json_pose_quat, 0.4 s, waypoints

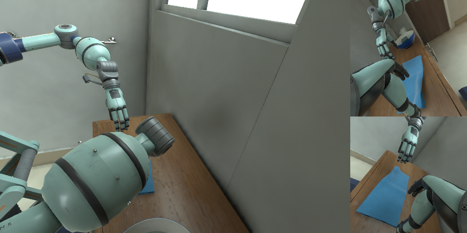R 576 -256 125, 0 0 -100, 26 97 0, 80, tips 15 0 124, 21 94 126, 4 94 125, -13 95 121. L 513 -12 119, 2 -6 -100, -18 98 -6, 80, tips 15 1 125, 21 -94 125, 4 -94 125, -13 -94 122. Camera 473 -627 548, 37 76 -53, 92 -37 11
{"right": {"position": [0.576, -0.256, 0.125], "rotation": [0.000, -0.129, -0.992, -0.001], "gripper": 0.080, "thumb": [0.015, 0.000, 0.124], "index": [0.021, 0.094, 0.126], "middle": [0.004, 0.094, 0.125], "ring": [-0.013, 0.095, 0.121]}, "left": {"position": [0.513, -0.012, 0.119], "rotation": [0.008, -0.090, 0.995, -0.029], "gripper": 0.080, "thumb": [0.015, 0.001, 0.125], "index": [0.021, -0.094, 0.125], "middle": [0.004, -0.094, 0.125], "ring": [-0.013, -0.094, 0.122]}}

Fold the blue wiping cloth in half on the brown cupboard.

{"right": {"position": [0.588, -0.256, 0.123], "rotation": [-0.001, -0.055, -0.999, 0.000], "gripper": 0.079, "middle": [0.004, 0.094, 0.126]}, "left": {"position": [0.517, -0.010, 0.115], "rotation": [-0.003, 0.039, 0.999, 0.004], "middle": [0.004, -0.095, 0.125], "ring": [-0.013, -0.095, 0.122]}}
